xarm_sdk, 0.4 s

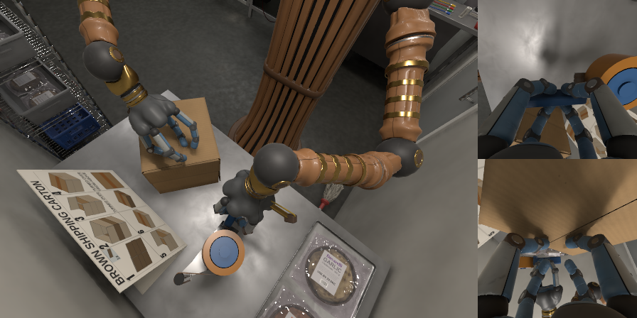R 711 -66 1121, -3 61 -79, -73 53 43, 51, tips 0 -35 178, 36 0 179, 0 36 179, -36 0 179. L 758 168 1079, 15 -11 -98, 66 75 2, 25, tips 0 24 176, 20 4 174, -5 -20 175, -22 -3 175. Base. Camera 904 208 1700, -41 -18 -89, -56 82 9
right.set_servo_cartesian([710.9, -66.4, 1120.9, 151.4, 25.6, -138.9])
right.set_gripper_position(222)
right.move_thumb(0.0, -35.0, 177.8)
right.move_index(35.8, -0.3, 178.9)
right.move_middle(-0.1, 35.7, 179.1)
right.move_ring(-35.6, 0.1, 179.1)
left.set_servo_cartesian([758.2, 168.3, 1079.5, 179.1, 10.4, 138.6])
left.set_gripper_position(108)
left.move_thumb(0.0, 24.0, 176.0)
left.move_index(19.6, 4.2, 174.5)
left.move_middle(-4.7, -20.4, 174.7)
left.move_ring(-21.6, -3.2, 175.3)
base.move(0.0, 0.0, 0.0)

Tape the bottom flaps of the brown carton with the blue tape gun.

right.set_servo_cartesian([711.7, -66.3, 1109.2, 151.0, 25.7, -139.1])
right.set_gripper_position(278)
right.move_thumb(0.0, -48.0, 182.7)
right.move_index(51.9, -8.9, 183.6)
right.move_middle(0.0, 35.5, 179.1)
right.move_ring(-35.4, 0.1, 179.2)
left.set_servo_cartesian([700.0, 98.8, 1149.0, 178.7, 22.0, 139.9])
left.set_gripper_position(44)
left.move_thumb(-2.0, -1.0, 158.0)
left.move_index(-9.4, -16.3, 153.4)
left.move_middle(15.8, 7.6, 155.2)
left.move_ring(7.5, 19.0, 153.3)
base.move(0.1, 0.0, 0.0)
